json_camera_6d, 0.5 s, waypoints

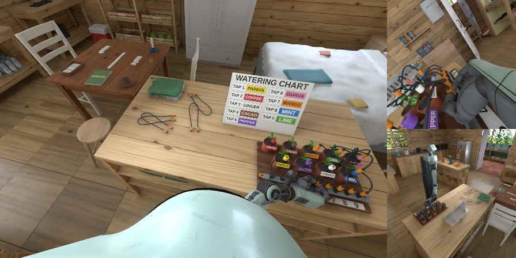R 550 241 689, 74 -30 61, 63 63 -46, 0, tips 27 43 127, 24 69 130, 8 54 76, -14 52 67. Base. Camera 1575, 0 -61 -79
{"arm": {"position": [0.550, 0.241, 0.689], "rotation": [0.248, -0.720, -0.648, 0.630, 0.628, -0.456], "gripper": 0.000, "thumb": [0.027, 0.043, 0.127], "index": [0.024, 0.069, 0.130], "middle": [0.008, 0.054, 0.076], "ring": [-0.014, 0.052, 0.067]}, "base": [0.000, 0.000, 0.000]}

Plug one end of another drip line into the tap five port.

{"arm": {"position": [0.550, 0.244, 0.691], "rotation": [0.256, -0.718, -0.647, 0.629, 0.632, -0.452], "gripper": 0.005, "thumb": [0.026, 0.038, 0.127], "index": [0.024, 0.073, 0.130], "middle": [0.008, 0.054, 0.075], "ring": [-0.014, 0.051, 0.068]}, "base": [0.000, 0.000, -0.001]}
